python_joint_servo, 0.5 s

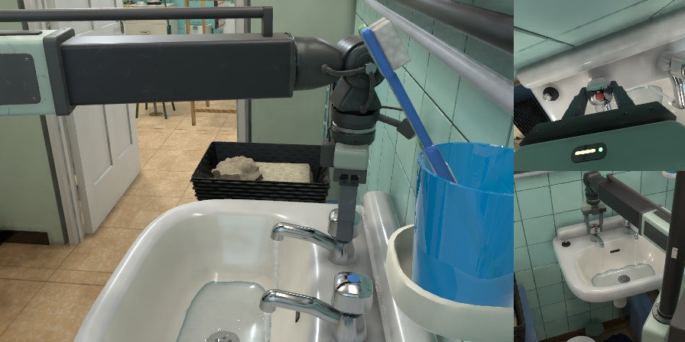R joints -59 264 0 -90 19, 453 672 127, 0 0 -100, 64 -77 0, 52. Torso joints 684. Camera 879 150 508, -72 57 -40, 62 78 0
arm.servo_j([-1.029, 0.264, 0.004, -1.572, 0.336])
arm.gripper.move(0.052)
torso.move(0.684)

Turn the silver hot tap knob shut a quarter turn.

arm.servo_j([-1.027, 0.263, 0.004, -1.570, 0.635])
arm.gripper.move(0.045)
